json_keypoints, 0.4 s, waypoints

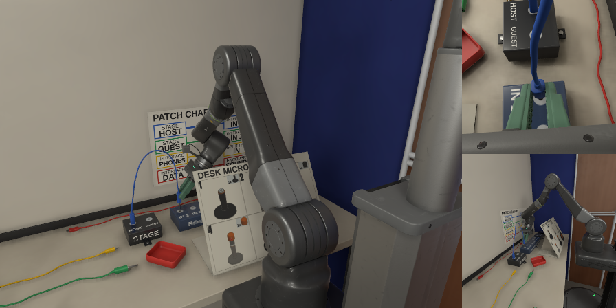R 603 66 112, 1 65 -76, 100 0 1, 14. Base. Camera -358 388 631, 83 -45 -34, -48 -88 1
{"arm": {"points": [602.4, -12.1, 203.1, 586.6, 65.6, 111.5, 620.3, 65.6, 111.8]}, "base": [0.0, 0.0, 0.000]}

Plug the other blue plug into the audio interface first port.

{"arm": {"points": [602.0, -11.8, 194.6, 593.0, 65.8, 103.0, 613.0, 65.8, 103.2]}, "base": [0.1, 0.2, 0.000]}
